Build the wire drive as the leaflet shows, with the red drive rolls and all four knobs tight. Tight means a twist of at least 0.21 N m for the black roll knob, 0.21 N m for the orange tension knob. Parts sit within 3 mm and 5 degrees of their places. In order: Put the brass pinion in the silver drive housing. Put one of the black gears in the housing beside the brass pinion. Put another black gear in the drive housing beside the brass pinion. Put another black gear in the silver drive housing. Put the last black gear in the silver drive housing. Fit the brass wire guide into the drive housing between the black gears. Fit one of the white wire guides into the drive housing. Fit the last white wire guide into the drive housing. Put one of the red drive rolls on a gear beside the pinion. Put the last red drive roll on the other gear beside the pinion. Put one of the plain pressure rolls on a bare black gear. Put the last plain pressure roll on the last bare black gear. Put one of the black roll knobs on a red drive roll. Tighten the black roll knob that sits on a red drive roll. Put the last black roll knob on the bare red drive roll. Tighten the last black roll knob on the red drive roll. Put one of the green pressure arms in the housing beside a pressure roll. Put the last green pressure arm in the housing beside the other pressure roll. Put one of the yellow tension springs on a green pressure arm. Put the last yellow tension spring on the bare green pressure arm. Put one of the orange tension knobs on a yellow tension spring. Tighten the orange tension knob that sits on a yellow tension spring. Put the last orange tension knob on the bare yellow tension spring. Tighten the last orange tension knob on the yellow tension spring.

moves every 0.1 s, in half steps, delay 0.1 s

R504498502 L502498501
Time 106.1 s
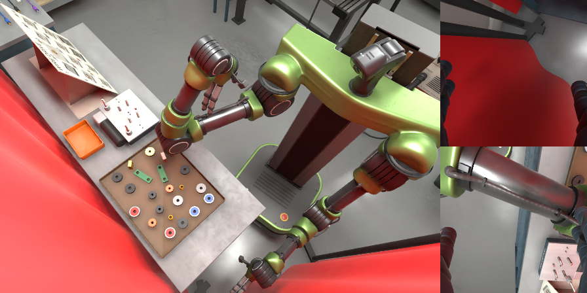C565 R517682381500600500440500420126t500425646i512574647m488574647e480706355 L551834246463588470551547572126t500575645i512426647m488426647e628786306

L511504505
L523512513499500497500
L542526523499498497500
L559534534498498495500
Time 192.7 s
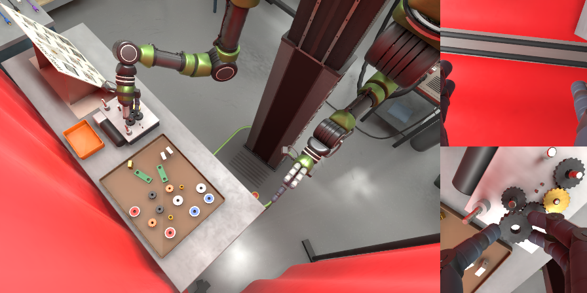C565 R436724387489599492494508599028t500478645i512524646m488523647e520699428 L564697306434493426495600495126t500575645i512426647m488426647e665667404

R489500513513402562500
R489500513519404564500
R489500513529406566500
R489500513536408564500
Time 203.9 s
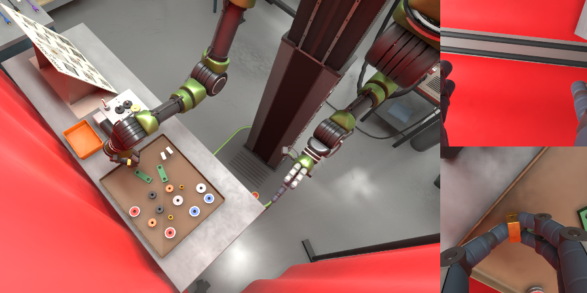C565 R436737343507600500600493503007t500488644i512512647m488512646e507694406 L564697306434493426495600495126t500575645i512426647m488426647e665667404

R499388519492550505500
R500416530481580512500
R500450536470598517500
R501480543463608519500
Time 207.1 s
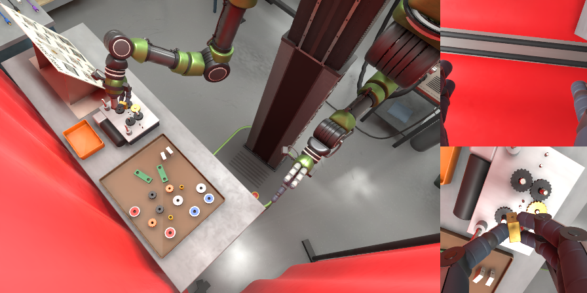C565 R429716393499600505544496590007t500488644i512512647m488512646e512698426 L564697306434493426495600495126t500575645i512426647m488426647e665667404

R499562519503560492500
R500566511503532499500
R502560505502514501500
R502538501
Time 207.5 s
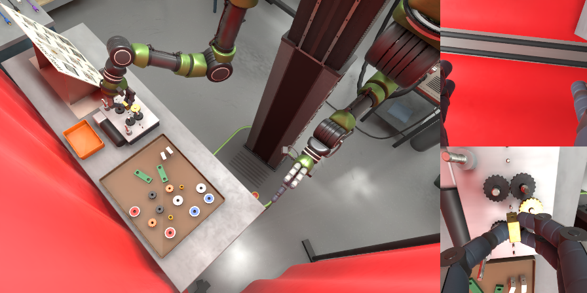C565 R429726396506600506572492569007t500488644i512512647m488512646e517699427 L564697306434493426495600495126t500575645i512426647m488426647e665667404

R502518501
Rt500520490i500480491m500482492
R502500501500500500500
hold
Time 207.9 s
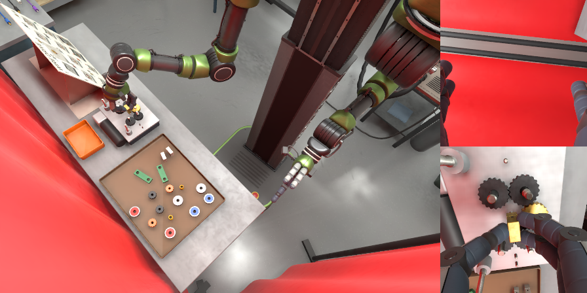C565 R429730396506600506573492568007t500488644i512512647m488512646e518699427 L564697306434493426495600495126t500575645i512426647m488426647e665667404

hold
R503500499497504501500
R503502499494508500500
R503504499494508500500
R500506500496506501500
R500510500
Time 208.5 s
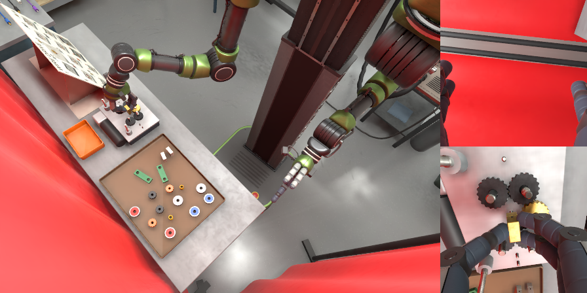C565 R429730396506600503575494566007t500488644i512512647m488512646e519699428 L564697306434493426495600495126t500575645i512426647m488426647e665667404

R500512500
hold
hold
R502506501
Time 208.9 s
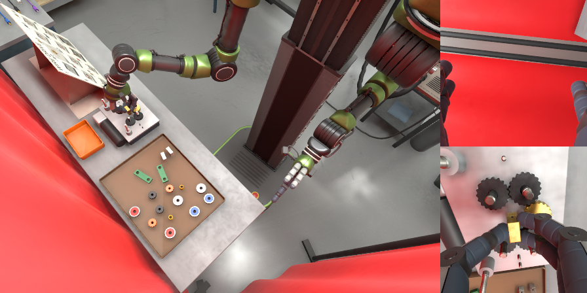C565 R429731396505600502576495565007t500488644i512512647m488512646e519699428 L564697306434493426495600495126t500575645i512426647m488426647e665667404

hold
hold
R500494500
R500486500
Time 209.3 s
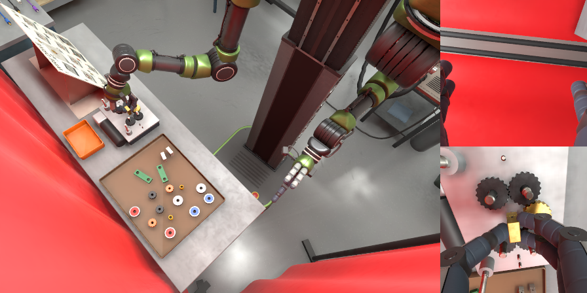C565 R429731396505600502576495565007t500488644i512512647m488512646e519699428 L564697306434493426495600495126t500575645i512426647m488426647e665667404

R500484500
hold
hold
hold
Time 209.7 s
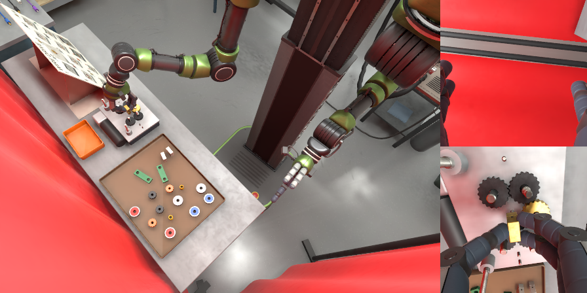C565 R429730396505600502576494565007t500488644i512512647m488512646e519699428 L564697306434493426495600495126t500575645i512426647m488426647e665667404

hold
R500504500
R500510500
R500514500
R502512501
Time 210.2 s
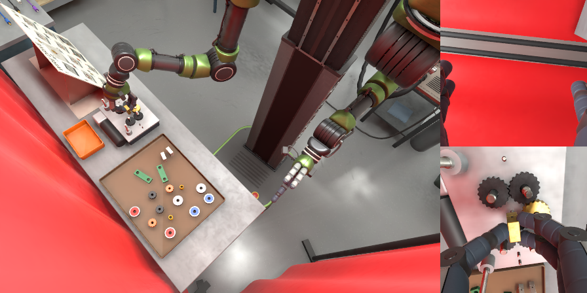C565 R429731396505600502576494565007t500488644i512512647m488512646e519699428 L564697306434493426495600495126t500575645i512426647m488426647e665667404

R502508501497500501500
hold
hold
Rt500519491
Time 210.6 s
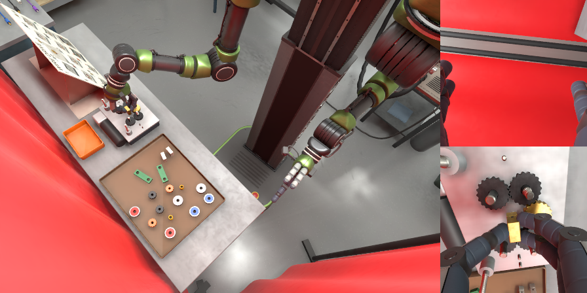C565 R429731396505600501576496565007t500488644i512512647m488512646e519699428 L564697306434493426495600495126t500575645i512426647m488426647e665667404

hold
R502502501
R502494501
R502484501
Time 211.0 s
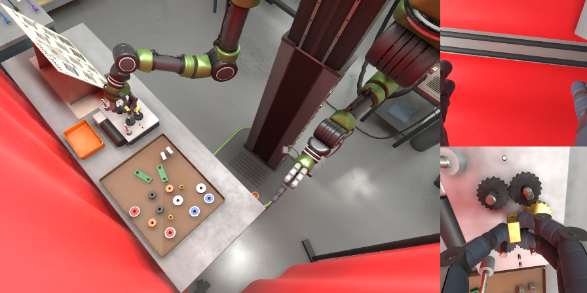C565 R429731396505600501576496565007t500488644i512512647m488512646e519699428 L564697306434493426495600495126t500575645i512426647m488426647e665667404

R500482500
hold
hold
hold
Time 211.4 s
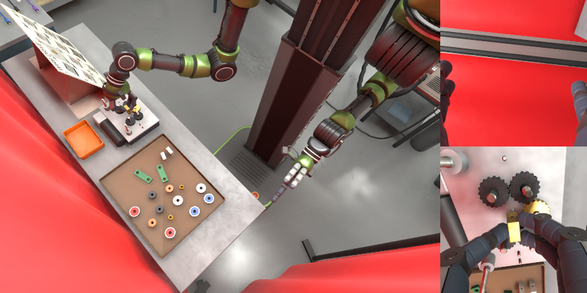C565 R429729396505600501576495565007t500488644i512512647m488512646e519699428 L564697306434493426495600495126t500575645i512426647m488426647e665667404

hold
R501504504
R498510506
R499514504
R499514502
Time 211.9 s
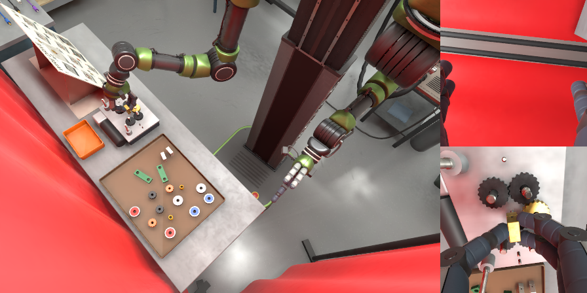C565 R429730397505600501576495565007t500488644i512512647m488512646e519699428 L564697306434493426495600495126t500575645i512426647m488426647e665667404

R502510501
hold
hold
hold
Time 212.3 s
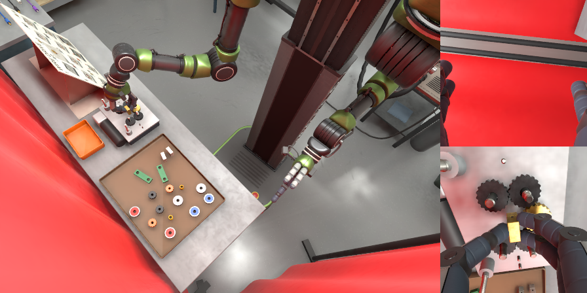C565 R429732397505600501576495565007t500488644i512512647m488512646e519699428 L564697306434493426495600495126t500575645i512426647m488426647e665667404

hold
R500508500
R500516500
R500522500
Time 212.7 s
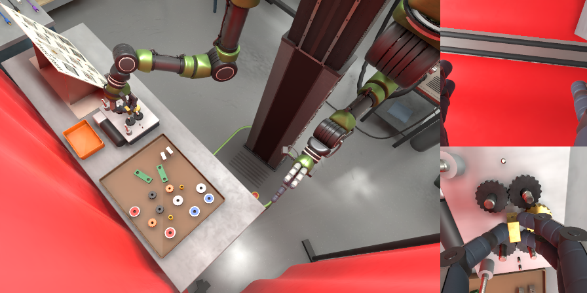C565 R429733397505600501576495565007t500488644i512512647m488512646e520699428 L564697306434493426495600495126t500575645i512426647m488426647e665667404

R500522500
R502522501
hold
R499512502t500521489i500481492m500483493
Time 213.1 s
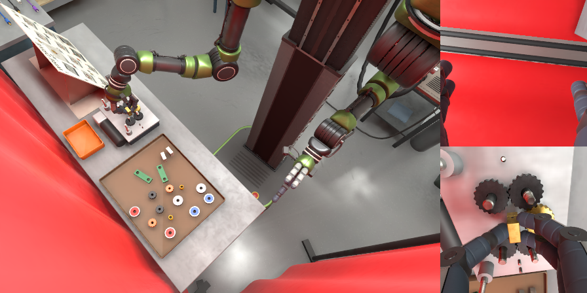C565 R429734396504600501576496565007t500488644i512512646m488512646e520699428 L565697306434493426495600495126t500575645i512426647m488426647e665667404

R499504502
R499496502
R499488502
R499486502
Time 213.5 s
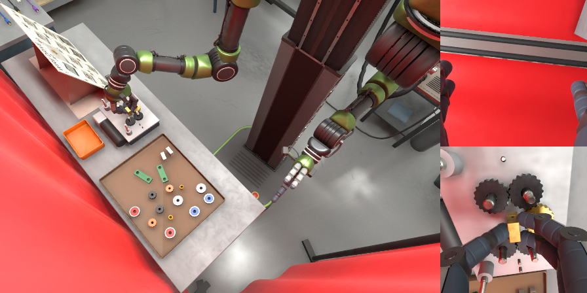C565 R429733396505600501576495565007t500488644i512512647m488512646e520699428 L564697306434493426495600495126t500575645i512426647m488426647e665667404

hold
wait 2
Rt500511495i500490496m500491496
Rt500501500i500500501m500501500
Rt500499500i500502500m500502500
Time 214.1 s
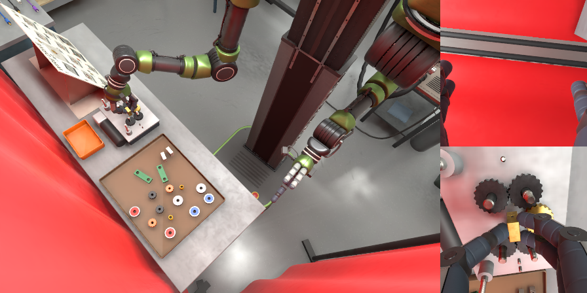C565 R429733396506600501576495565008t500487645i512512647m488513647e520699428 L564697306434493426495600495126t500575645i512426647m488426647e665667404

Rt500498500i500503500m500503500
Rt500497500i500503499m500503500
hold
R502500501
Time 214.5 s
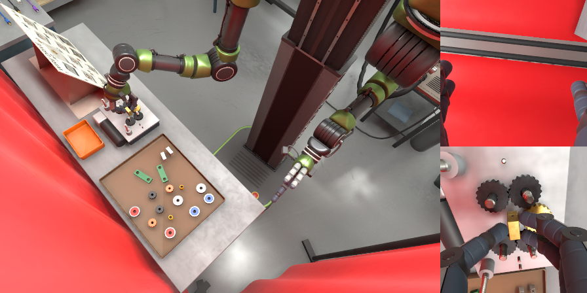C565 R429732397505600501576495565014t500485645i512515647m488516647e519699428 L564697306434493426495600495126t500575645i512426647m488426647e665667404

Rt500499500i500502500
Rt500498500
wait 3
R503478499t500496500i500504499m500504499
R509460493500492500500t500490500i500509499m500509499
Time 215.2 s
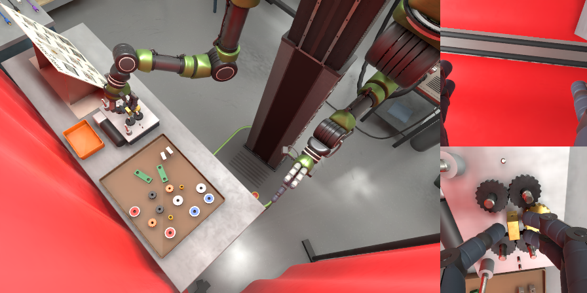C565 R429732397505600501576495565019t500482645i512518647m488517647e519699428 L564697306434493426495600495126t500575645i512426647m488426647e665667404

R535454468502462501500m500509500
R569468440502430501500i500506500
R595482415499404502500
R604488406497392501500
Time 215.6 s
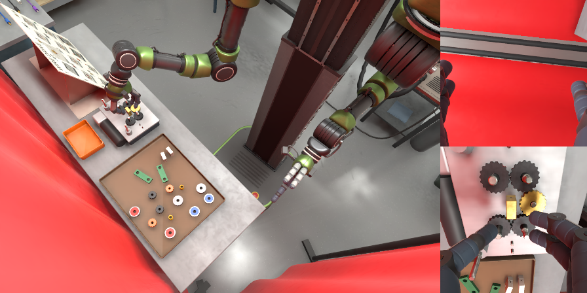C565 R435725391504600503557495582036t500472645i512526646m488526647e521699428 L564697306434493426495600495126t500575645i512426647m488426647e665667404

R607490405497388501500
R607492405498388499500
R606492407498388499500
R606496407496390499500
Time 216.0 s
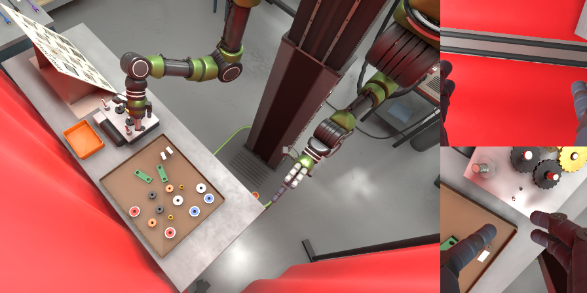C565 R451724376500600504504496600037t500472645i512526646m488526647e523699427 L564697306434493426495600495126t500575645i512426647m488426647e665667404

R597508416496400499500
R582524428496414499500
R556540450499442497500
R533546474499466497500
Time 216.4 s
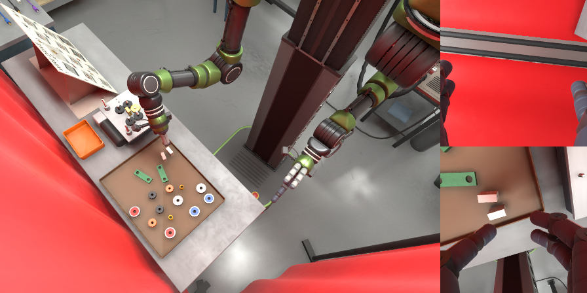C565 R469726360497600503442496581037t500472645i512526646m488526647e522699425 L564697306434493426495600495126t500575645i512426647m488426647e665667404

R514536490
hold
hold
hold
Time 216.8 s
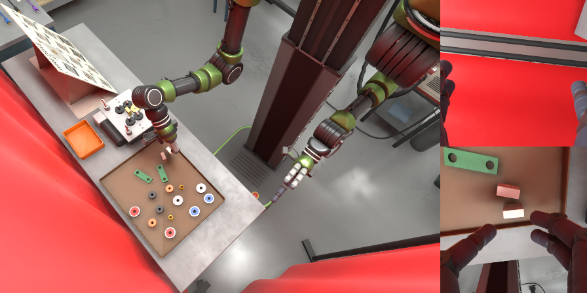C565 R472731358498600502434497575037t500472645i512526646m488526647e523699425 L564697306434493426495600495126t500575645i512426647m488426647e665667404

R499520502
R499540502
R499556502
R499554502
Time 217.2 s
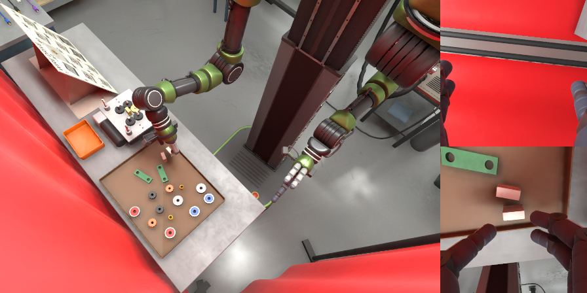C565 R472735358498600502434497575037t500472645i512526646m488526647e524699426 L564697306434493426495600495126t500575645i512426647m488426647e665667404

R500546500
R500536500
R500520500
hold
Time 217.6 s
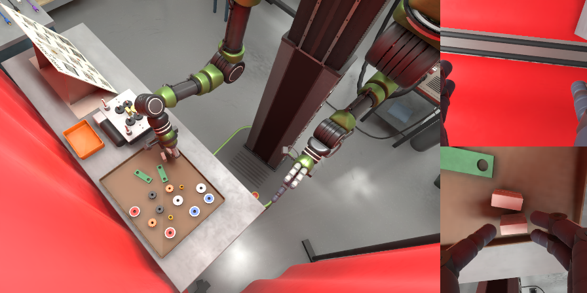C565 R472743358498600502434497575037t500472645i512526646m488526647e525699426 L564697306434493426495600495126t500575645i512426647m488426647e665667404

hold
R502500501
hold
Rt500503500i500496500m500496500
Rt500504500m500495500
Ri500495500m500495500
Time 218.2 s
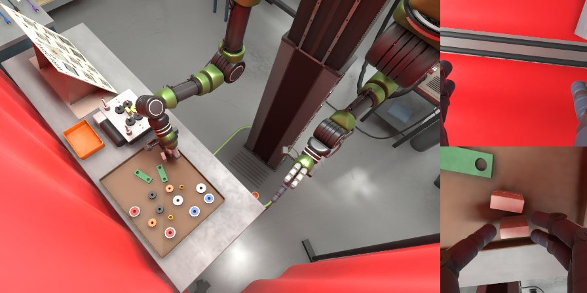C565 R472744358498600502434497576037t500472645i512526646m488526647e525699427 L564697306434493426495600495126t500575645i512426647m488426647e665667404

Rt500504500i500496500m500495500
Rt500504500i500496500m500495500
Rt500504500i500496500m500495500
Rt500499500i500499500m500499500
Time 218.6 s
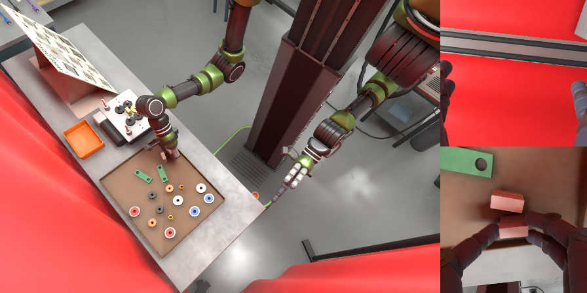C565 R472744358498600502434497575026t500477646i512520647m488520647e525699427 L564697306434493426495600495126t500575645i512426647m488426647e665667404

Rt500508497i500494498m500493497
Rt500517494i500488496m500487495
Rt500524490i500483494m500482493
Rt500522491i500483494
Rt500514495i500483494m500493498
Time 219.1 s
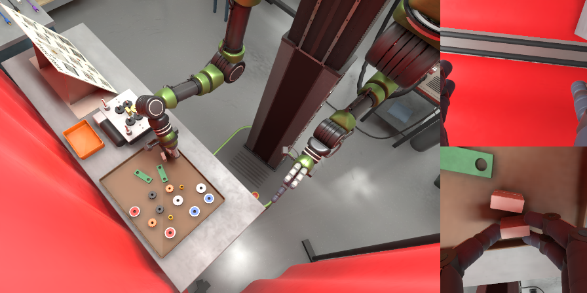C565 R472744358498600502434497575018t500482644i512521647m488512644e525699427 L564697306434493426495600495126t500575645i512426647m488426647e665667404

Rt500512496i500485495m500495499
hold
hold
R500484500
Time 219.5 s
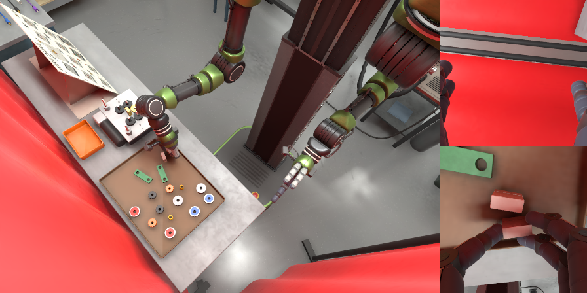C565 R472744358498600502434497576017t500482644i512522647m488510644e525699427 L564697306434493426495600495126t500575645i512426647m488426647e665667404

R499470502497496501500
R493460508487476512500
R488464517477452528500t500510496i500487496m500495498
R483474524465434549500t500508497i500489497m500495499
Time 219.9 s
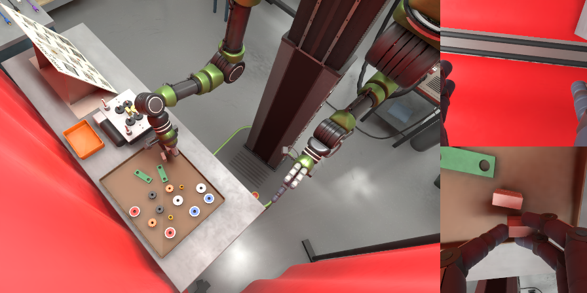C565 R471739358494600498429498571005t500489642i512514645m488507643e526700428 L564697306434493426495600495126t500575645i512426647m488426647e665667404

R481482529462424565500
R478488532471416568500t500508498i500490497
R473488533489408571500t500509497i500489496
R468488529508404571500m500495498
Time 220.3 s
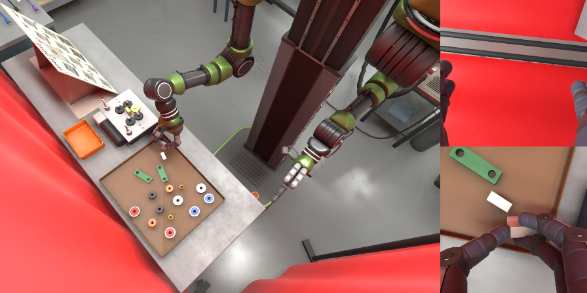C565 R467736363467589470409478535004t500489642i512514646m488506644e537699436 L564697306434493426495600495126t500575645i512426647m488426647e665667404

R466490530521404571500t500510496i500488496
R464490529531406567500t500512495i500486495m500493497
R466488530541406562500t500514494i500485494m500492497
R464486529549406558500t500516492i500483493m500490496
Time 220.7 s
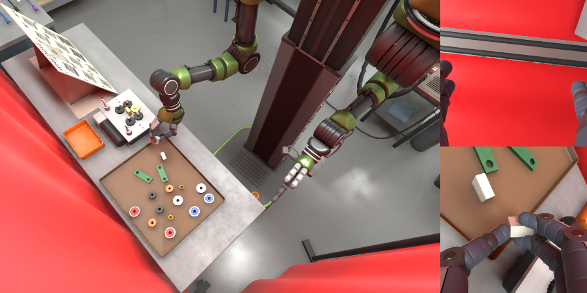C565 R460734368454577456422441479003t500489642i512513646m488506643e540699438 L564697306434493426495600495126t500575645i512426647m488426647e665667404

R464484529555406554500
R461484531560408545500
R459484530565408538500t500514493i500484493m500491496
R460484528568406529500i500485494
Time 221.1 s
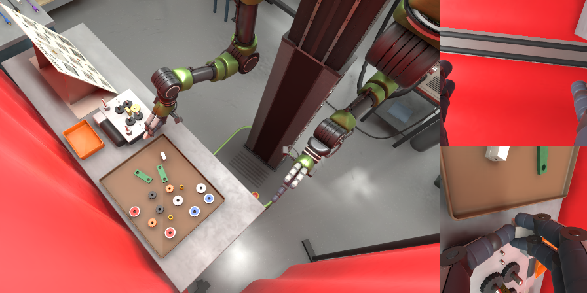C565 R454731373455577455469439427000t500495640i512510645m488501642e538699437 L564697306434493426495600495126t500575645i512426647m488426647e665667404

R461486526570404517500
R459484524570404500500
R460486522568408482500t500512494
R461486520564412464500
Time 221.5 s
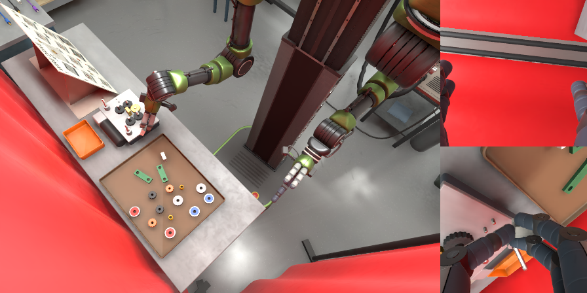C565 R447729378472590468523474406000t500494641i512509645m488500642e529700430 L564697306434493426495600495126t500575645i512426647m488426647e665667404

R466490517558418451500
R471500515544432454500
R481512512530448464500
R491514507516470480500
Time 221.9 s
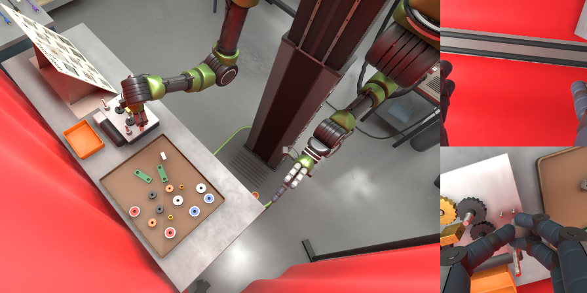C565 R442729381506600494560491421000t500494641i512510645m488500642e514698419 L564697306434493426495600495126t500575645i512426647m488426647e665667404

Rt500508497i500489495m500497499
Rt500506498i500490496m500498500
R502500501500500500500
Rt500507497i500489496
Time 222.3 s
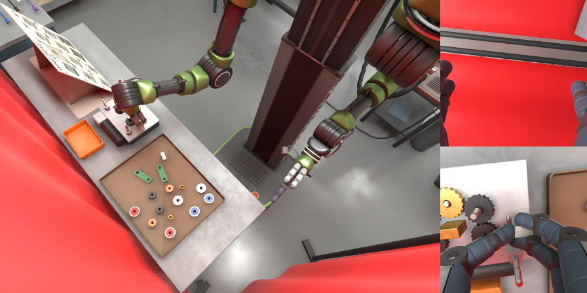C565 R442730382513599499567491426000t500494641i512510646m488501642e513697418 L564697306434493426495600495126t500575645i512426647m488426647e665667404

hold
hold
hold
R499498504499494497500
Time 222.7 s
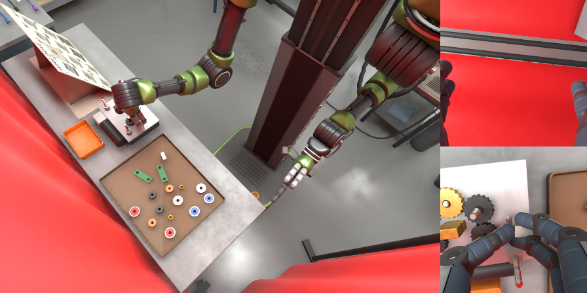C565 R442730382513599499567491426000t500494642i512510646m488500642e513697418 L564697306434493426495600495126t500575645i512426647m488426647e665667404

R495498507499488496500
R491498512500482494500
R489500513501480492500
R492502510501482492500
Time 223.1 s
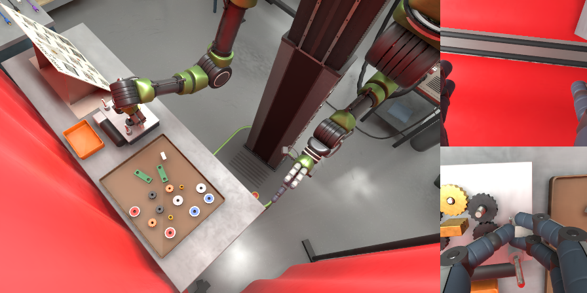C565 R440730384516599501573488432000t500494642i512510646m488500642e512697418 L564697306434493426495600495126t500575645i512426647m488426647e665667404

R495504507502486494500
R499502504501492498500
R499500502
hold
